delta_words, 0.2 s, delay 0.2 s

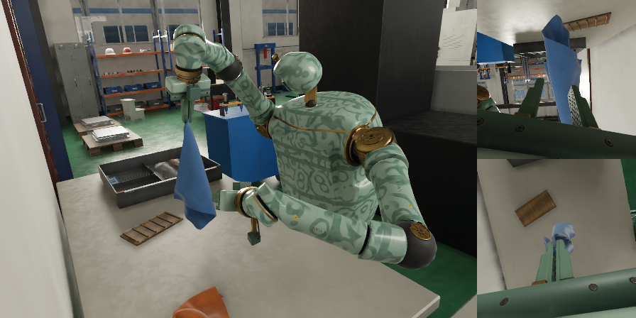R -158 169 884, -19 93 31, 85 0 53, 2. L -64 364 751, -50 30 81, -86 -29 -42, 38. Base. Camera 570, -2 32 95, 100 7 0

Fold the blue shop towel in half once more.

R right 1 up 4 tipaway 5 tipleft 3 close 2 L right 11 down 14 near 15 tipaway 9 ccw 1 tipright 3 B500500500
